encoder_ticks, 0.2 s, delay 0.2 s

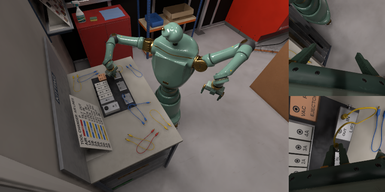R joints 115 78 -111 110 -127 123 -93, 368 -434 967, -26 -8 -96, -96 14 25, 12. L joints 24 136 -13 128 162 -92 43, 284 392 1118, -14 -3 -99, 1 100 -3, 110. Torso joints 305. Base. Camera 1112 326 2020, -52 -30 -80, -51 86 0
3353,2938,780,3302,599,3443,984,12,2320,3600,1896,3500,3897,1002,2541,110,305,0,0,2048

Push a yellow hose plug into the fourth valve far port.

3373,2736,651,3088,425,3468,1036,0,2322,3602,1896,3499,3901,999,2540,110,304,0,0,2048
